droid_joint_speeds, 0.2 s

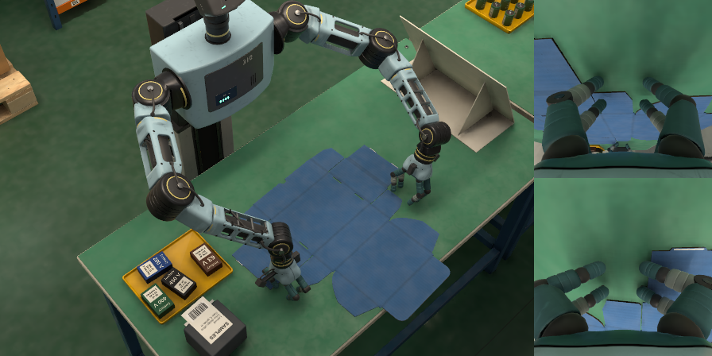R joints 84 32 -119 82 78 -51 -122, 533 -178 799, 18 0 -98, -98 0 -18, 36, tips 19 -27 111, 19 26 110, -19 25 110, -19 -27 111. L joints 58 49 -75 66 -84 68 9, 532 298 822, 0 -35 -94, 100 0 0, 51, tips 18 34 132, 19 -33 131, -19 -32 131, -19 33 131. Torso joints 734. Base. Camera 1193 -799 2500, -46 39 -80, 66 75 -1

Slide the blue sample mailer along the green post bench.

[0.00, 0.05, -0.03, 0.13, -0.09, 0.01, 0.11, 0.66, 0.000, 0.000, 0.000, 0.000, 0.000, 0.000, 0.000, 0.000, 0.000, 0.000, 0.000, 0.000, -0.04, 0.10, 0.00, 0.17, -0.01, -0.04, 0.07, 0.56, 0.005, -0.003, 0.000, 0.000, 0.000, 0.000, 0.000, 0.000, 0.000, 0.000, 0.000, 0.000, 0.000, 0.000, 0.000, 0.00]
